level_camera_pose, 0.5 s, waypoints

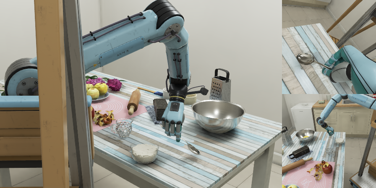R 141 574 1178, 2 100 0, -30 1 -95, 0, tips 20 41 124, 21 53 125, 6 34 88, -10 39 108, -18 34 63. Camera 646, 0 32 95, 100 0 0
R535644545502600500470501405000t500500500i500500500m500500500r500500500l500500500

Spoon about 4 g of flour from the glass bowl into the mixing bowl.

R520624542493600503477501403000t500514495i499494498m498503507r501496495l500499500
